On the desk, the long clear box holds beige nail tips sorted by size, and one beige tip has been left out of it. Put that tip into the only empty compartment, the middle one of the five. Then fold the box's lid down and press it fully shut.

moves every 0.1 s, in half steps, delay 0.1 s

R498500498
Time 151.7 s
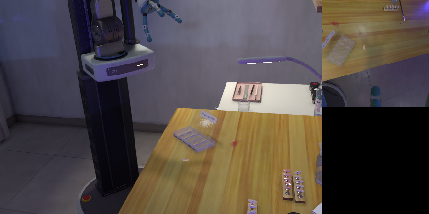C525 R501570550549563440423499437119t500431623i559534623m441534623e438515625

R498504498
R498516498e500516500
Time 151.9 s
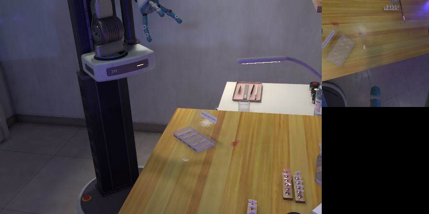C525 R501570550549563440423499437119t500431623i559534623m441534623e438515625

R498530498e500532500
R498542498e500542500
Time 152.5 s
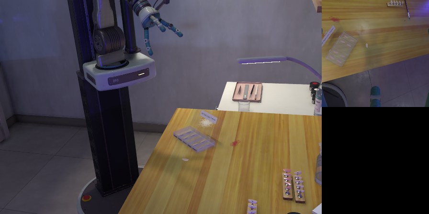C525 R501583550549563440423499436119t500431623i559534623m441534623e439525625

R498542498e500542500
R498542498e500542500
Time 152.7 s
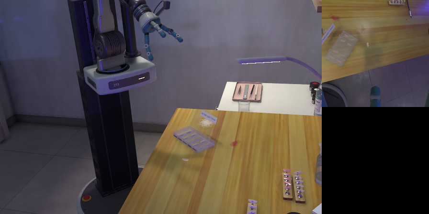C525 R501587550549563440423499437119t500431623i559534623m441534623e439529625

R498540498e500542500
R498538498e500542500
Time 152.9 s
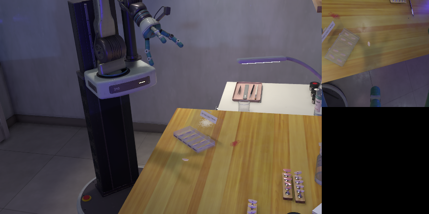C525 R501592550549563440423499437119t500431623i559534623m441534623e439534625

R498536498e498542502
R498528498e496540504
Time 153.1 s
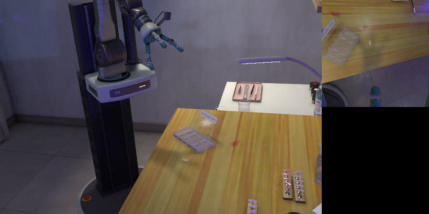C525 R501595550549563440423499437119t500431623i559534623m441534623e439538625

Re498524502
hold
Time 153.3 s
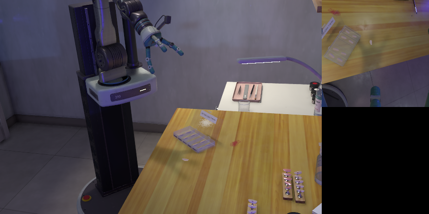C525 R500599550549563440423499437119t500431623i559534623m441534623e438543625

hold
hold
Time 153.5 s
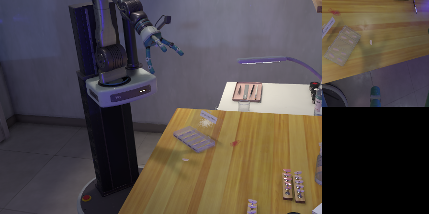C525 R500598550549563440423499437119t500431623i559534623m441534623e438544625

hold
hold
hold
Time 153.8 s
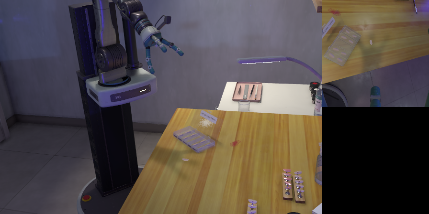C525 R500599550549563440423499437119t500431623i559534623m441534623e438543625

hold
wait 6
R503514488495490513500t500504500i496498500m504498500
